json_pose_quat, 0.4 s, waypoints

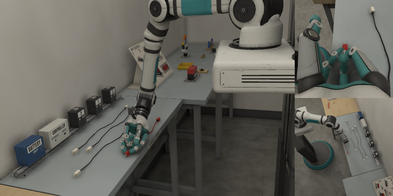R 506 -59 18, 9 83 -56, 53 -51 -68, 71, tips 0 -91 147, -13 4 123, 11 14 149, 12 -17 93, -6 -3 146. Base. Camera 111 969 610, 27 -90 -33, -96 -26 -7
{"arm": {"position": [0.506, -0.059, 0.018], "rotation": [0.440, -0.853, -0.223, -0.169], "gripper": 0.071, "thumb": [0.000, -0.091, 0.147], "index": [-0.013, 0.004, 0.123], "middle": [0.011, 0.014, 0.149], "ring": [0.012, -0.017, 0.093], "little": [-0.006, -0.003, 0.146]}, "base": [0.000, 0.000, 0.000]}

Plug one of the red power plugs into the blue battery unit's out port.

{"arm": {"gripper": 0.055, "index": [-0.014, 0.005, 0.121], "middle": [0.000, 0.003, 0.141], "ring": [0.013, -0.017, 0.093], "little": [0.003, 0.002, 0.140]}}
